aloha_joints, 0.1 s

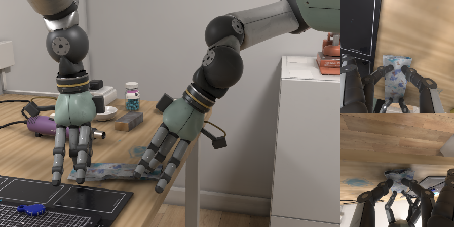R joints 58 -13 -103 94 -47 -53 24, 297 300 24, 28 51 -81, -85 53 4, 16, tips 0 -18 145, 23 103 129, 0 16 146, -23 101 131. L joints 94 76 -122 114 -65 -7 -88, 365 412 23, -7 -3 -100, 83 -56 -4, 16, tips 0 18 145, 23 -96 135, 0 -16 146, -23 -102 129. Torso joints 708. Camera -371 639 366, 82 -48 -31, -50 -86 -1
[1.635, 1.327, -2.130, 1.993, -1.141, -0.117, -1.538, 0.13, 0.000, 0.018, 0.145, 0.023, -0.096, 0.135, 0.000, -0.016, 0.146, -0.023, -0.102, 0.129, 1.010, -0.219, -1.790, 1.640, -0.826, -0.924, 0.417, 0.13, 0.000, -0.018, 0.145, 0.023, 0.103, 0.129, 0.000, 0.016, 0.146, -0.023, 0.101, 0.131, 0.708]

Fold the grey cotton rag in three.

[1.624, 1.322, -2.132, 1.985, -1.129, -0.121, -1.542, 0.13, 0.000, 0.017, 0.144, 0.023, -0.100, 0.131, 0.000, -0.017, 0.147, -0.023, -0.103, 0.129, 1.009, -0.216, -1.803, 1.637, -0.805, -0.919, 0.406, 0.13, 0.000, -0.019, 0.144, 0.023, 0.103, 0.129, 0.000, 0.017, 0.146, -0.023, 0.102, 0.130, 0.708]
